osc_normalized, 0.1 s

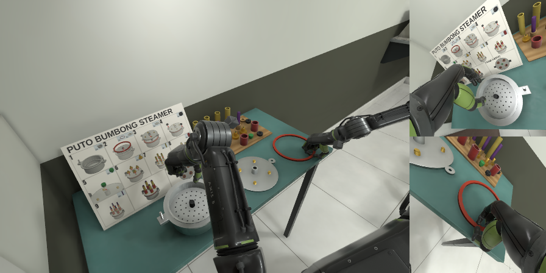R 493 -31 816, 0 0 -100, 92 40 0, 0, tips 17 35 106, 19 53 108, 7 45 63, -10 42 56, -22 42 51. L 421 530 1017, 0 0 -100, -86 -51 0, 36, tips 15 -21 124, 24 -72 125, 7 -72 125, -10 -40 66, -21 -39 60. Base. Camera 22 597 1470, 75 -23 -62, -34 -94 -6

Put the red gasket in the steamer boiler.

[0.001, -0.003, 0.018, 0.000, 0.000, 0.000, 1.00, 0.000, 0.000, 0.000, 0.000, 0.000, 0.000, 0.000, 0.000, 0.000, 0.000, 0.000, 0.000, 0.000, 0.000, 0.000, 0.000, 0.000, 0.000, 0.000, 0.000, 0.000, 0.26, 0.000, 0.000, 0.000, 0.000, 0.000, 0.000, 0.000, 0.000, 0.000, 0.000, 0.000, 0.000, 0.000, 0.000, 0.000, 0.000, 0.000, 0.000]
